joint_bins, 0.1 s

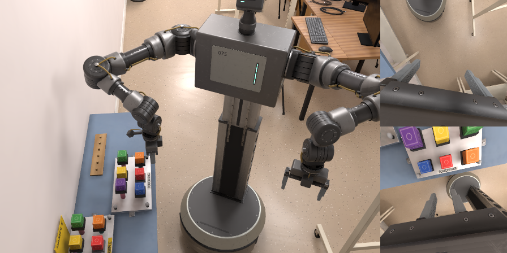R joints 87 39 -112 123 -71 -15 54, 404 -254 208, 1 1 -100, -88 -48 -1, 35. L joints 121 48 -125 117 -71 13 155, 465 352 371, 0 0 -100, 0 100 0, 110. Torso joints 933. Base. Camera 1271 253 1359, -67 -26 -70, -38 93 2

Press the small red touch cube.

130 115 127 129 128 130 142 174 127 128 128 128 128 128 128 255 129 128 128 128
